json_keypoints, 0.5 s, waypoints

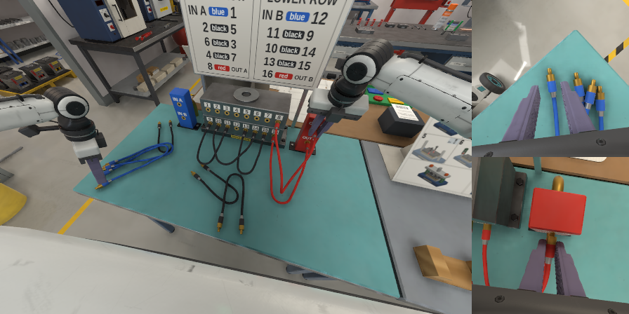R 587 -186 992, 28 -3 -96, -11 -99 0, 15. L 339 520 904, -24 20 -95, 64 77 -1, 34. Base. Head 10 52. Camera 143 13 1367, 61 11 -79, 17 -98 0
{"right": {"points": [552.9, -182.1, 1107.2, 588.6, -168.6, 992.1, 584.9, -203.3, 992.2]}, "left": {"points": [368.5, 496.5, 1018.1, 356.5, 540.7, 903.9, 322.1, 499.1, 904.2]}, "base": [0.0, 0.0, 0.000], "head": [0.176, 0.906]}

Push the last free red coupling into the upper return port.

{"right": {"points": [560.6, -183.7, 1107.1, 596.3, -177.9, 992.3, 594.1, -197.8, 992.3]}, "left": {"points": [368.9, 496.4, 1018.0, 356.8, 540.6, 903.8, 322.5, 499.1, 904.1]}, "head": [0.175, 0.905]}
